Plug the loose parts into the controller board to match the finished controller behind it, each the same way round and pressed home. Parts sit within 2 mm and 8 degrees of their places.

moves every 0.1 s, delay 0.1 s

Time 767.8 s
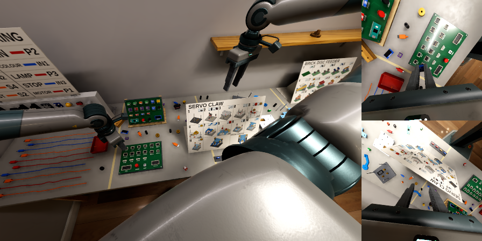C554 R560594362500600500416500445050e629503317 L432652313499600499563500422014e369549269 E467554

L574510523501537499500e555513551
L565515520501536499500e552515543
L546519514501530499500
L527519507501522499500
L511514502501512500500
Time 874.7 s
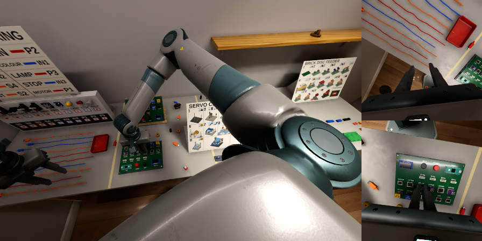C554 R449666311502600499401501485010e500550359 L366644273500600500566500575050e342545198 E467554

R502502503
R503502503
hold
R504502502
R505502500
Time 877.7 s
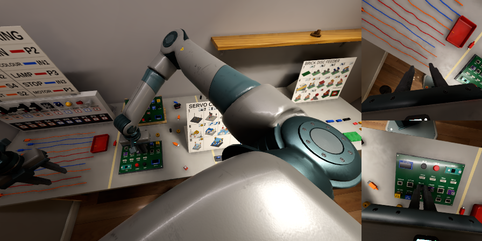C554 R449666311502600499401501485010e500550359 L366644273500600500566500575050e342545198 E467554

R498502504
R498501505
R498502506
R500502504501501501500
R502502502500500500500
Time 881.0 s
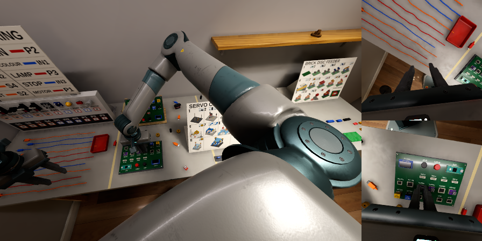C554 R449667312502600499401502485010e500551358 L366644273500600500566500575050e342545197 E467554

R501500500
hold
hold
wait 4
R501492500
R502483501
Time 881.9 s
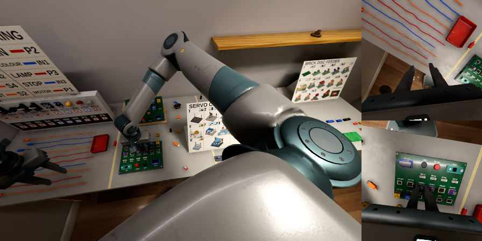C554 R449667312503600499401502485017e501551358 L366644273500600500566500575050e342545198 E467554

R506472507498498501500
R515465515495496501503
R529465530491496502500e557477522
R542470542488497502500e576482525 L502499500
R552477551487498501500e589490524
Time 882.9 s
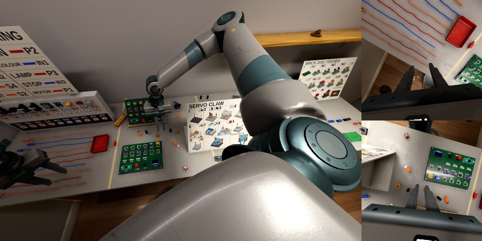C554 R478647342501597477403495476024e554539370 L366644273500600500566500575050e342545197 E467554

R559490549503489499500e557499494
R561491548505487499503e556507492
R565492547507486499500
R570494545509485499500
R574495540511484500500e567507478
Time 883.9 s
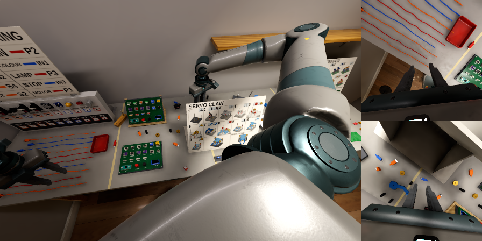C554 R537644378504600500421503438030e612546350 L366645273500600500566500575050e342546197 E467554

R563511527506486503500
R559512528504487503500
R553512527503488504500
R547513526502489504500
R541513524502489503500
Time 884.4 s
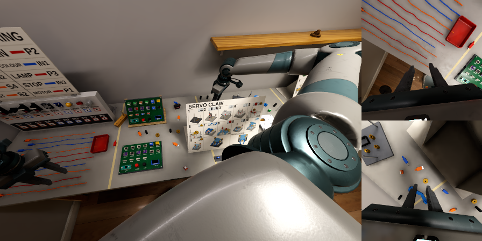C554 R563649390497600507435503424030e628551336 L366645273500600500566500575050e341546198 E467554

R538514523501489503500
R535516522500489503500
R532518521500489503500
R524519517500490502500
R516518512501491502500
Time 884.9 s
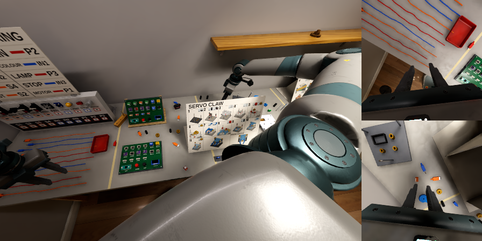C554 R578657401491599506449500414030e629553334 L366645273500600500566500575050e341546198 E467554

R508512506
hold
hold
R500499499
hold
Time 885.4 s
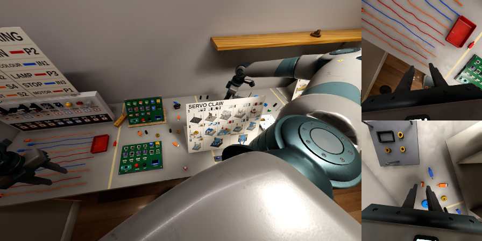C554 R581661403489599506454500411030e628553335 L366645273500600500566500575050e341546198 E467554

hold
hold
hold
R498498498
hold
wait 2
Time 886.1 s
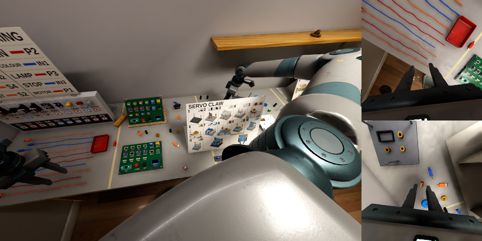C554 R581661403489599506454500411030e628553335 L366645273500600500566500575050e341546198 E467554

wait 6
R500505498500499500500
R499512498500498500500
R498521499500497500500
R498525500
R498521500
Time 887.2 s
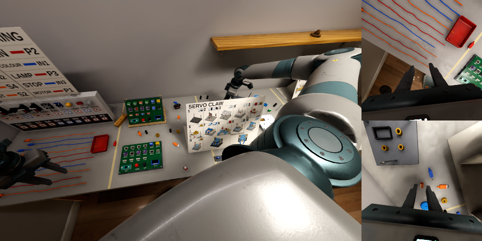C554 R580667403489599505456500410030e626554338 L366645273500600500566500575050e341546198 E467554

R498514499
R500506499
hold
hold
R500499498500500500470
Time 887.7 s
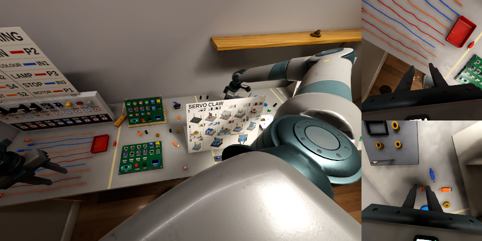C554 R580671403489599505457500410030e624555339 L366645273500600500566500575050e341546198 E467554

hold
hold
R500498499
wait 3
R501491499
R501482498500499500500
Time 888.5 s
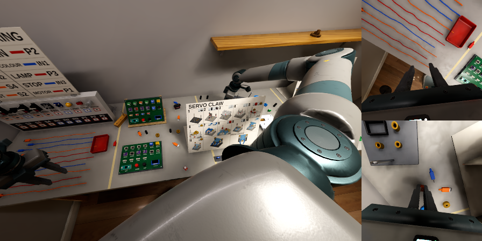C554 R580671403489599505457500410012e625555339 L366645273500600500566500575050e341546198 E467554

R500469494500491500500
R496461490500483500500
R487462482500474499500
R477468475501470499500
R468477471501470499500
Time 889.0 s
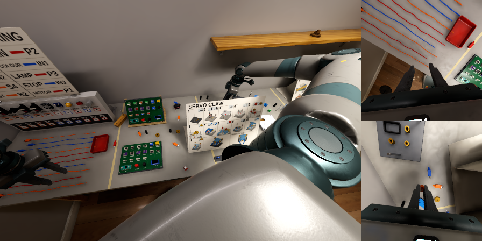C554 R577657398488599503481501402012e630553334 L366645273499600500566500575050e341546198 E467554

R463483470500471499500
R459488470500472500500
R455490470500472500500
R452492470500471500500
R447493472500469500500
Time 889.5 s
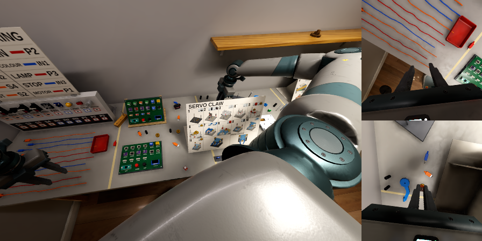C554 R559652386489599499524502403012e628553336 L366645273500600500566500575050e341546198 E467554

R444494475500466500500
R443496478500464501500e465497533
R442497482500463501500e459495535
R440497484500461501500
R436497485500457500500
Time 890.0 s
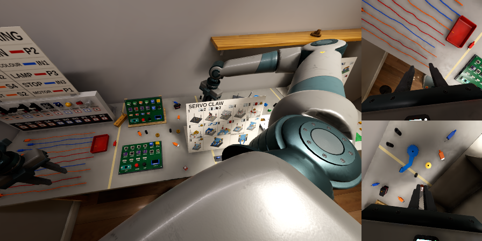C554 R534650377491599494571502429012e613551349 L366644273499600500566500575050e342545198 E467554

R431498484500452500500
R426498482500448499500e424497541
R424498479501445499500e418497537
R425496474502445499500e417496531
R429495466503445500500e419496523
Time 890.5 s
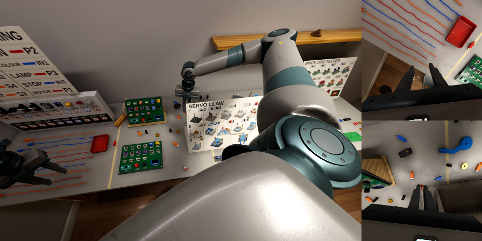C554 R503649369500599490600500499012e582550365 L366644273500600500566500575050e342545197 E467554

R433494458505447500500e422495517
R436494452505449501500e424496512
R438494448505453501500e424496507
R439496445503456502500e424498502
R439500444501458501500
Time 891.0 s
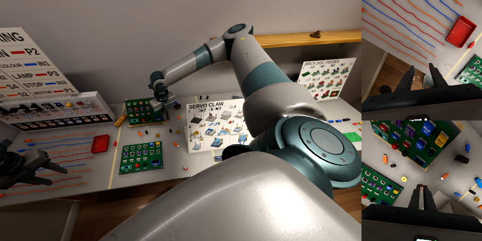C554 R475648349504600499574498568012e548548370 L366645273500600500566500575050e342546198 E467554

R439503443500460500500
R438507445498462498500
R439512447497462497500e413512478
R443519453497460496500
R450524461497459495500
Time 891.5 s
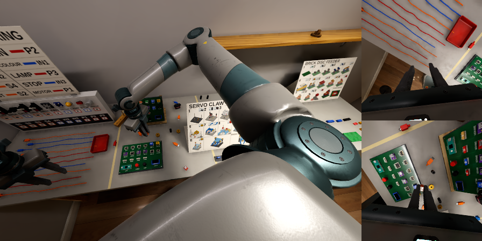C554 R449651326509600500523498597012e512551364 L366644273500600500566500575050e342545197 E467554

R466523474498465496500
R482518487499473498500
R495510496500485500500
R501504499500493501500
hold
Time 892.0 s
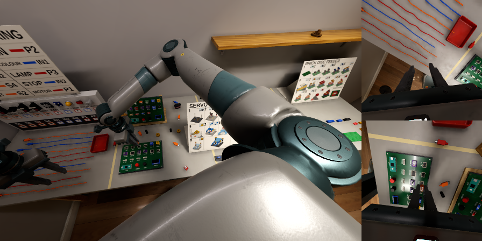C554 R439658320512599502486500599012e499556357 L366644273500600500566500575050e342545197 E467554

hold
hold
R501499500
hold
R502499501
R503499501
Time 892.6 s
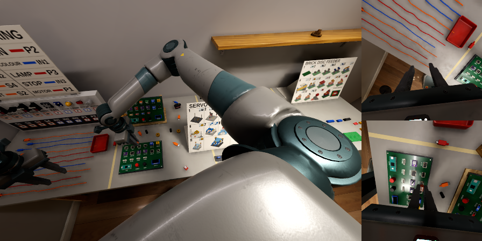C554 R439658320512599502486500599012e499556357 L366644273500600500566500575050e342545197 E467554

hold
hold
hold
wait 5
R502505500
R502511500
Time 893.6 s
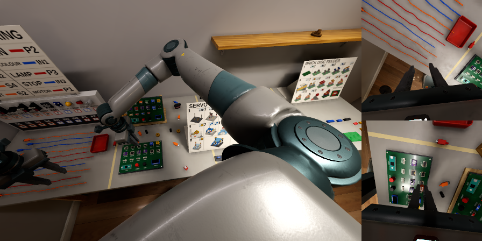C554 R440659320512599502486500599012e499556357 L366644273500600500566500575050e342545197 E467554

R502516499
R501516499
R501513499
R502510500
R502508500
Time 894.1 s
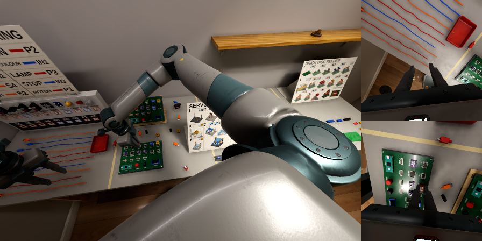C554 R440665320512599502486500599012e499561357 L366644273500600500566500575050e342545197 E467554

R502507500
R502509500
R502511500
R502514500
R502516500
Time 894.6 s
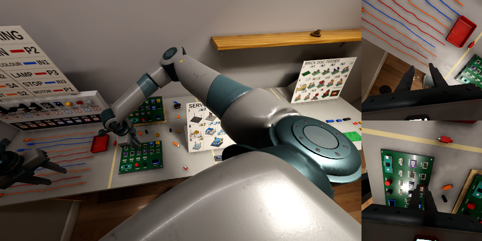C554 R439667320512599502486500599012e498563357 L366644273500600500566500575050e342545198 E467554

R502512501
hold
hold
hold
R503504501e499501499
R503498501e499495500
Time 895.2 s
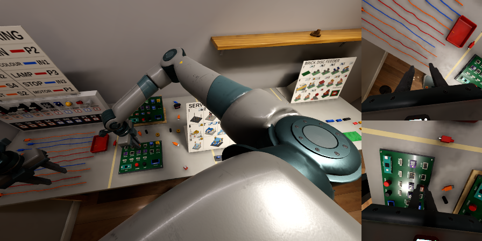C554 R439667320512599502486500599012e498563357 L366644274500600500566500575050e342545198 E467554

R503497501e499495500
Re500499500
hold
hold
hold
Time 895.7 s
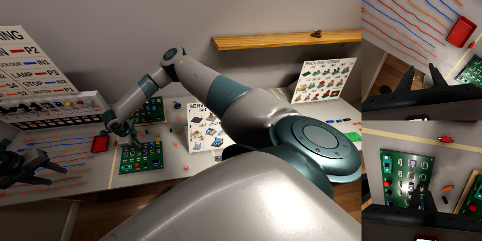C554 R440668320512599502486500599012e499563356 L366645273500600500566500575050e343545198 E467554

hold
R502498501500500500510
R502499501500500500507
hold
hold
R501500499
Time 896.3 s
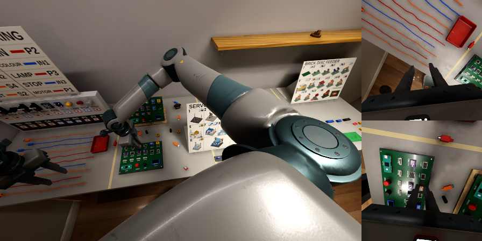C554 R440668320512599501486500599019e499563357 L366645273500600500566500575050e342545198 E467554

hold
hold
hold
hold
R500492500
R500484501500502500500
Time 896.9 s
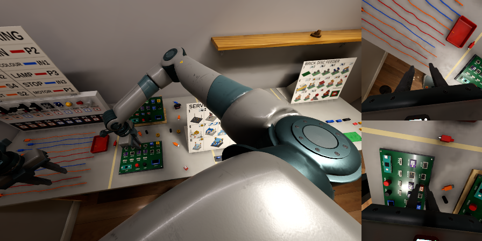C554 R440668320512599502486500599019e499563357 L366645273500600500566500575050e342545198 E467554

R504474506500509501500
R512471515500518502500
R527471530500525503500e541479521
R541475545500528503503
R552479554500527503500
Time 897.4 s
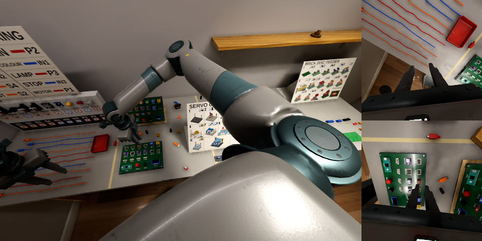C554 R445657326509600500507500600021e511554363 L366645273500600500566500575050e343545198 E467554

R557484557499525503500
R560488555500523503500e580491517
R562490554500521503500e580491512
R564491551501519503500e580491506
R566492549501518502500e578493500
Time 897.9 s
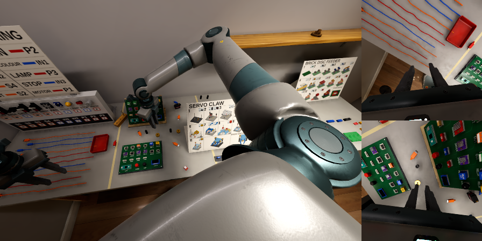C554 R469651350504600497542501591022e547549370 L366644273500600500566500575050e342545197 E467554

R568493544502518502500e577495495
R569494540502518501503e573495491
R568494534502517501500
R565493529502517501500
R565495524502516500500
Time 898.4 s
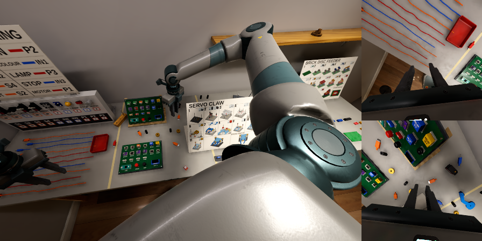C554 R498648368500600499564501577025e579548366 L366644273500600500566500575050e342545197 E467554

R566494521502517500500
R570494519501518499500e560499473 Le500500504
R575494516501519499503e563499468
R578494514501521499500e561501464
R579493512501522499500e560505460
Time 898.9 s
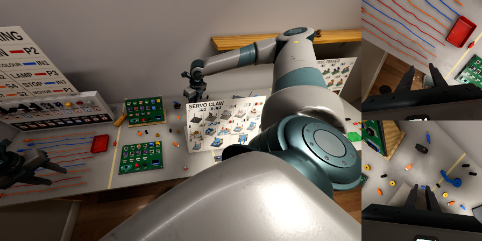C554 R527646377499600501582500557028e607548353 L366645273500600500566500575050e342545197 E467554

R578493509500523499500e555507458
R577493508500524499500e551507457
R576493506499526499500
R576493506499528499500
R577493505499530499500
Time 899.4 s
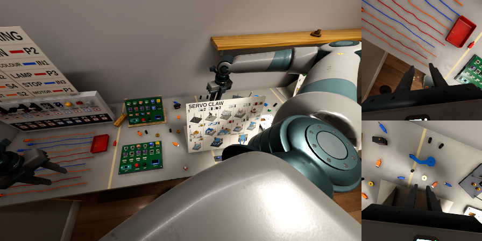C554 R561643382500600500597500524028e630551334 L366644273500600500566500575050e342545198 E467554

R578493505499531500500
R578493505499533500500e528510458
R578495505499534500500e524511462
R576497505499535500500e519511467
R575499505499535500500e515508472
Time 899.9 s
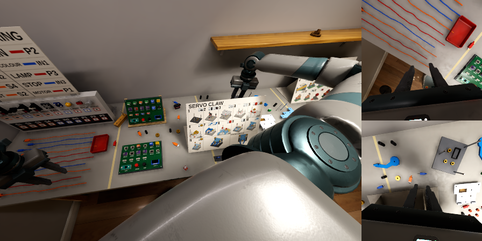C554 R594641385499600499597501476028e643555315 L365644273500600500566500575050e341545198 E467554

R574501505500535500500e512507476
R573503507501535499500e509505481
R568506507502533498500e506506486
R562508507502530497500
R558511506503528497500
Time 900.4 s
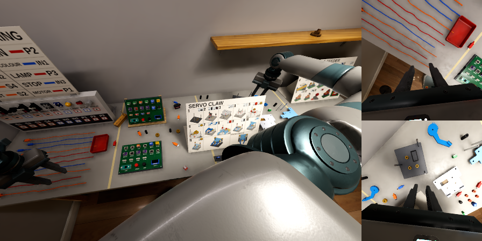C554 R625643388498600500572501431028e647558307 L365644273500600500566500575050e341545198 E467554

R556513506503527496500
R559517507503530495500
R562521508502533494500
R564528508502538493500
R560532507501541492500
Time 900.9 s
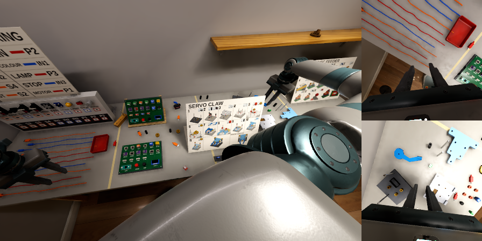C554 R651651391504600502534500406028e645557310 L365645273500600500566500575050e341545198 E467554

R545529505501536493500
R527521503501527494500
R511510501501515496500
R503503500
hold
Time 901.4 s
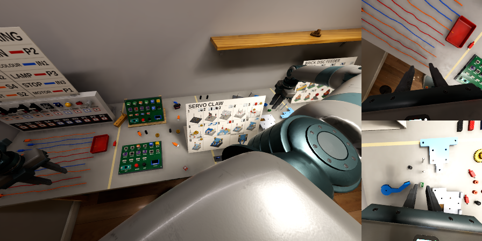C554 R666661393512599499492500400028e640556319 L365645273500600500566500575050e341545198 E467554

hold
hold
hold
hold
hold
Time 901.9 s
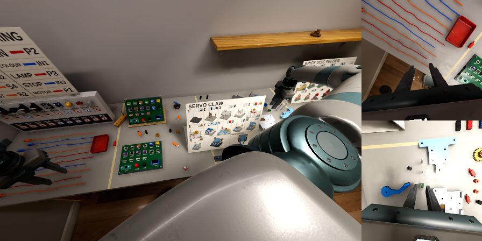C554 R666661393512599499492500400028e640556319 L365645273499600500566500575050e341545198 E467554

R498498497
R497498497
hold
hold
hold
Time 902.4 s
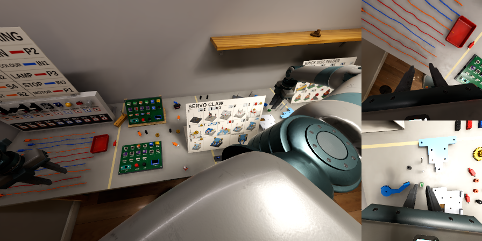C554 R665661393512599499492500400028e641556318 L365645273499600500566500575050e341545198 E467554

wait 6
R501505499500499500500
R501512499
R502521499500499500500
R503524499500499500500
R503521499
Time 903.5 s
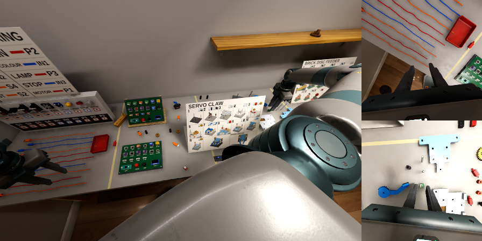C554 R666667393512599499493500400028e637556324 L365645273499600500566500575050e341545198 E467554

R502513499
R501506498
R500501498
hold
R499498499500500500472
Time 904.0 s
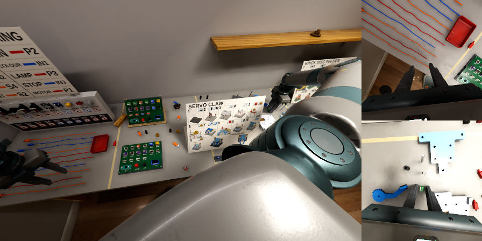C554 R667671393512599499493500400028e635556327 L365645273499600500566500575050e341545198 E467554

hold
hold
hold
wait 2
R499491499
R497482499500499500500
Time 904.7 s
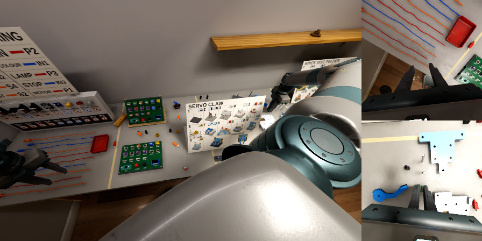C554 R667671393512599499493500400012e635556327 L365645273499600500566500575050e341545198 E467554

R492467497500493500500e520497473
R485455495500486500500e524495464
R474443491501478500500e528494455
R462437488501473500500e526495452
R453435485500471500500e521497455
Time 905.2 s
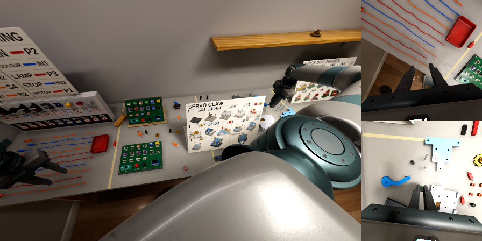C554 R658652391512599502515500401012e645554310 L365645273499600500566500575050e341545198 E467554

R447435483500471500500
R444438482499473501500
R442442480499474501500
R440444479499475501500
R438447478499475500500e502499494
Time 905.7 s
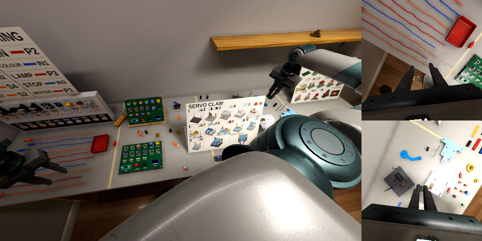C554 R635626384511599508553501415012e651552297 L365645273500600500566500575050e341545198 E467554

R440452479499476500500
R444458481498478501500
R450466483498481501500
R455472484499483501500
R458477485499484501500e496501511
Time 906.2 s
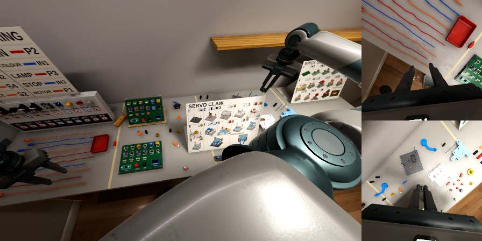C554 R612609376508599510576500435012e651551297 L365645273500600500566500575050e341545198 E467554

R459479485499485501500e495502514
R458480485499484501500
R456481484499483500500
R450482483500481500500
R444484481500479500500
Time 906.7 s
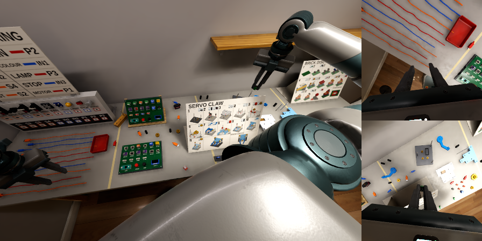C554 R594600370506599512590500456012e649551303 L365645273499600500566500575050e341545198 E467554

R435486478499476500500
R428488475499473501500
R422492473499471501500
R420496472499470501500
R419499472499469501500
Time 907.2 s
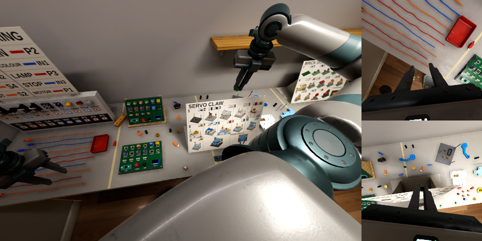C554 R563596361501599513600499494012e639548321 L365645273499600500566500575050e341545198 E467554

R419500472499469501500e451490560
R419502472499470501500e445488562
R421505472500470501500
R426509473500472501500
R432513475500474501500
